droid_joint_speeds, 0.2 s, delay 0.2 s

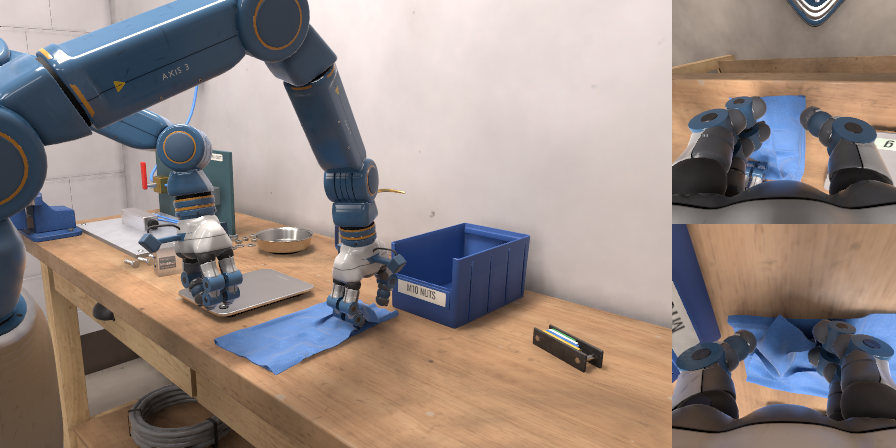R joints 46 43 1 88 -32 29 -156, 410 -557 39, 11 -12 -99, -69 71 -16, 52, tips 0 -38 116, 15 37 117, -15 37 117. L joints -31 82 39 74 -51 57 -50, 304 -317 95, -15 -15 -98, 69 69 -21, 30, tips 0 27 116, 15 -26 117, -15 -25 117. Torso joints 282. Camera -481 -541 385, 97 4 -23, 4 -100 0

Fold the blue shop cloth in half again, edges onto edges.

[-0.07, -0.05, -0.10, 0.14, -0.06, -0.13, 0.10, 0.67, 0.000, 0.005, 0.010, 0.000, -0.007, 0.000, 0.000, -0.007, 0.000, 0.00, 0.01, 0.00, -0.02, 0.00, 0.01, -0.01, 0.74, 0.000, 0.000, 0.000, 0.000, 0.000, 0.000, 0.000, 0.000, 0.000, 0.000]
